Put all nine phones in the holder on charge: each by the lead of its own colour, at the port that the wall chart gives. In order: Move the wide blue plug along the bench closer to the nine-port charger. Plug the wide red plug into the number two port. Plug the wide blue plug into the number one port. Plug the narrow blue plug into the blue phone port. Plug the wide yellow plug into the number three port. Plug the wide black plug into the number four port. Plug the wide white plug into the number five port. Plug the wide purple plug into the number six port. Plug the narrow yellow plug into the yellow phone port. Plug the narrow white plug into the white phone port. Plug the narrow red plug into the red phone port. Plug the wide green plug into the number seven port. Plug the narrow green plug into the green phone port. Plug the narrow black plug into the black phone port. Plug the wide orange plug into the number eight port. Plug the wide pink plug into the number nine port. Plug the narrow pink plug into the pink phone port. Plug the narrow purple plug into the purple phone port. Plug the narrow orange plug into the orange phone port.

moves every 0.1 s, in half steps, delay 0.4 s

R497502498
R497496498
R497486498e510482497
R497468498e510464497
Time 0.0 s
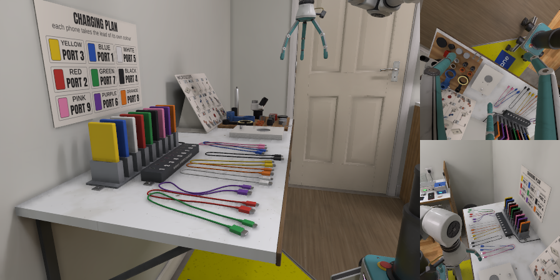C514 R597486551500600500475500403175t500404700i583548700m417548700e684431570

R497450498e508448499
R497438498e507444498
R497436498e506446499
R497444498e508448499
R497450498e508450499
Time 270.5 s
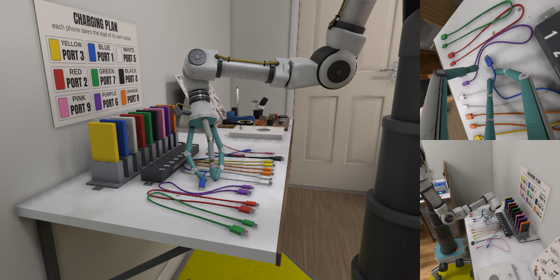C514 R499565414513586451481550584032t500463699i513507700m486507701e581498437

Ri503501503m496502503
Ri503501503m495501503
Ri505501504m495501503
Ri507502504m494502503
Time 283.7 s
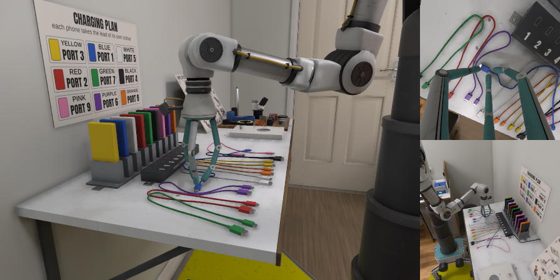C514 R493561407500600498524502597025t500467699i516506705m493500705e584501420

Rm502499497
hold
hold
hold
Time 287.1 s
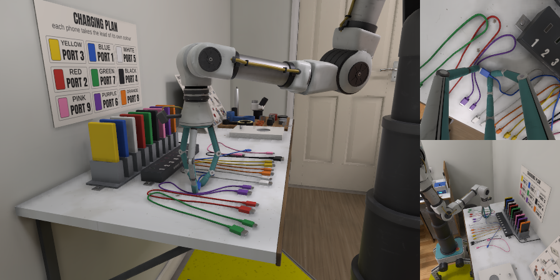C514 R492565406499600498516502599022t500464701i507505699m493504699e583500423

R503498500508500499500t500499501m500499503
R503498502497500500500t500499501m501498503
R502498507478500503500i500499501
R505500514462500507500t500501500m501497500
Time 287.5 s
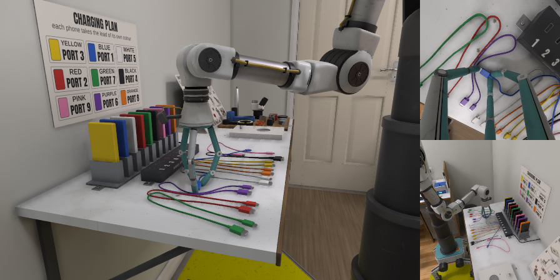C514 R492566406500600498516502599023t500464699i507505699m492505699e583500422

R505502514455500506500m501498498
R505502514454500508500m500499496
R502502514454500508500m499502497
R504502515454500508500m499502500
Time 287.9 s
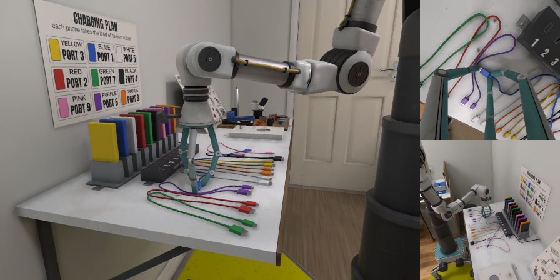C514 R492565407498599490516510598022t500464700i508504700m493503701e585500424

R503502512454500508500e507498528
R503504512454500508500
R503506512454500508500
R503506512454500508500i500500499
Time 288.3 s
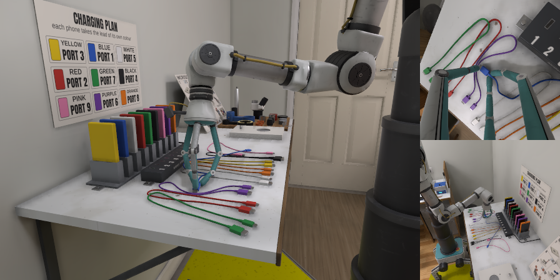C514 R492565407494593464515537592022t500464700i508504700m493504698e589501427

R504506511457500508500
R503504510469500504500
hold
R502500501
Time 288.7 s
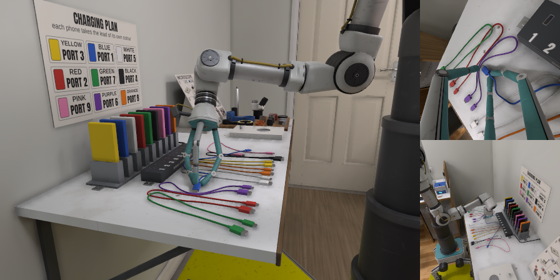C514 R492565407491582443513558580022t500464700i508504700m493504699e590500432

hold
hold
hold
hold
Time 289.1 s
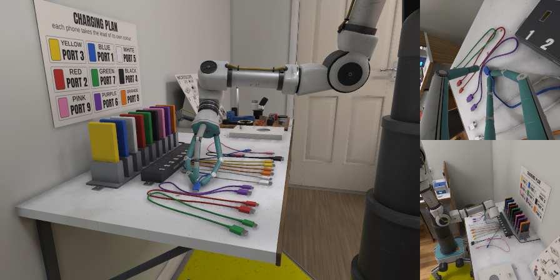C514 R492564408489570430511571569022t500464700i508504699m493504699e588500433

Ri498499500m502499500
hold
hold
Ri497499500
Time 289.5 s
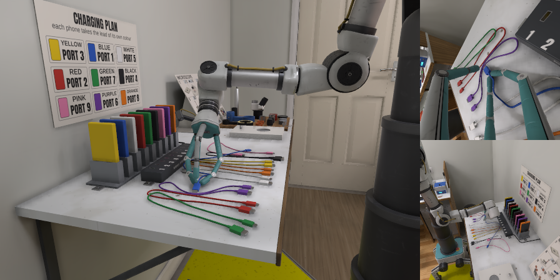C514 R492564407489571430511571570022t500464700i508504699m493504699e589500433

Ri496499500
Ri495499500m503500500
Ri495499499m505500500
Ri495499498m507499499
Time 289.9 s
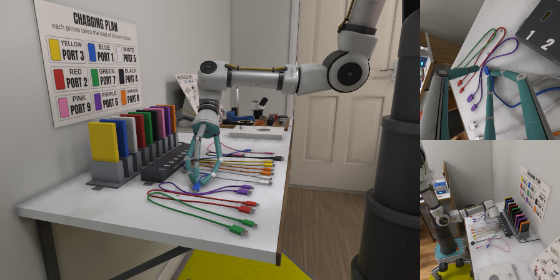C514 R492564407489571430511571570021t500464700i507503700m493503700e589500433

Ri495499497m508499498
Ri495499496m509499497
Ri494499495m509499496
Ri492498495m508499496
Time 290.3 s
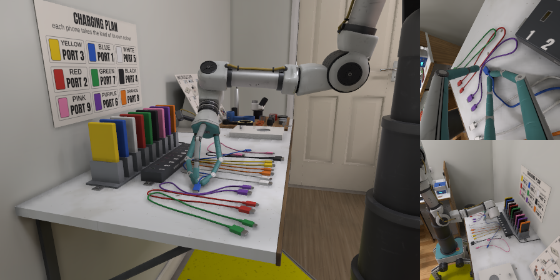C514 R492564407489571430511571570020t500464700i506503700m494503700e589500433

Ri489498495m506499496
hold
hold
R501500498
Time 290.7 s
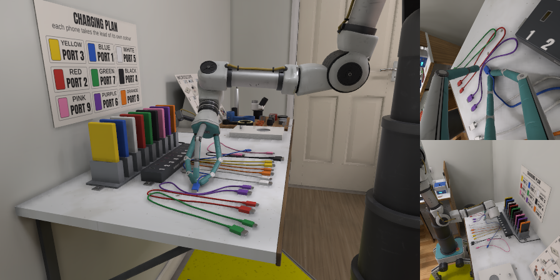C514 R492564407489571430511571570020t500464700i508503698m496503698e589500433

R501500496
hold
R502500497
hold
hold
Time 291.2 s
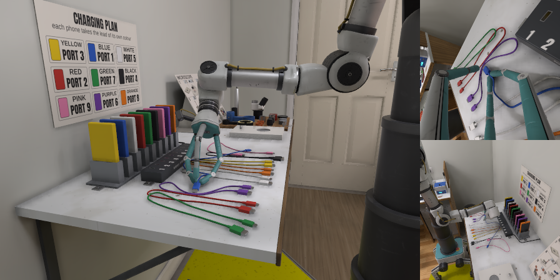C514 R492564407489571430511571570020t500464700i507503698m495503698e588500433

hold
R504498505507500500500
R503496510516500499500
R503494512527500498500
R503496512534500495500
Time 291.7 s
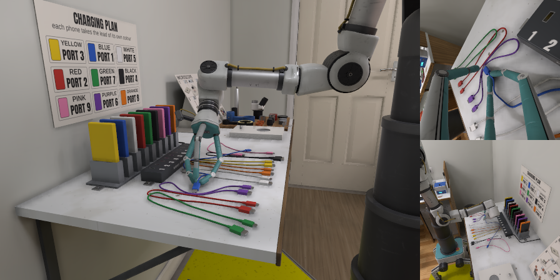C514 R492564406489571430511571570020t500464700i507503698m495503698e589500433

R502498507540500493500
R502500501543500492500
R501498496546500492500
R502498491546500492500
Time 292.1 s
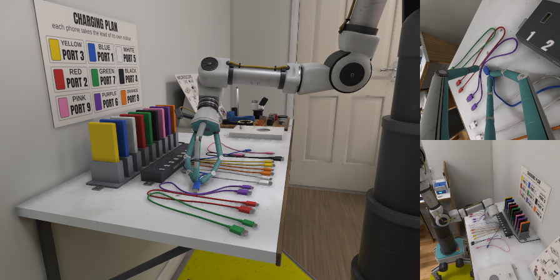C514 R492564409490579440512561578020t500464700i507503698m495503698e590500433

R498498489546500495500
R498498489544500495500
R500498493531500496500i500501504m499500504
R502500497i496500503m500499503
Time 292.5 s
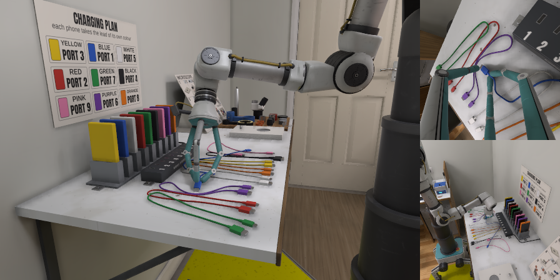C514 R493565410495593463515538591019t500464700i506503697m495503698e589501430

R503500500506500499500i497501503m500499503
Ri499500500m501499500
R502500501m502500498
Ri501500498
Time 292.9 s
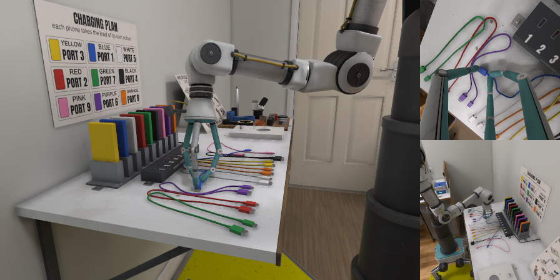C514 R492564410497598481516519597020t500464700i506503700m494504700e586500427

hold
hold
hold
hold
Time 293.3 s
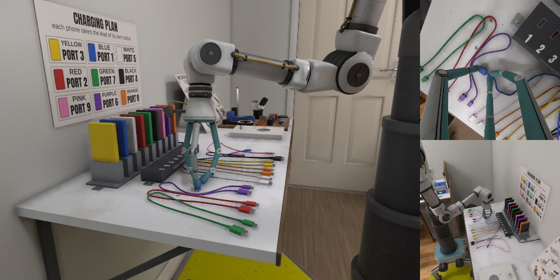C514 R492564410497598483515518597020t500464700i505503701m493503701e586501427

hold
R503502500
hold
hold
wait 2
